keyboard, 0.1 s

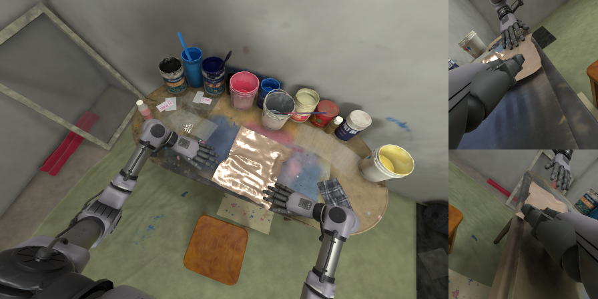R 245 777 100, -21 97 12, -85 -24 46, 29, tips 56 104 75, 30 142 98, 5 154 101, -20 144 99, -45 124 84. L -126 729 287, 20 98 -6, -93 21 30, 29, tips 55 -104 74, 30 -143 97, 5 -154 102, -20 -144 98, -44 -120 88. Base. Camera 1247, 0 91 42, 100 0 0

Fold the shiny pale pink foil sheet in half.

R> x15 ring 0 1 -1 L> d16 r3 w4
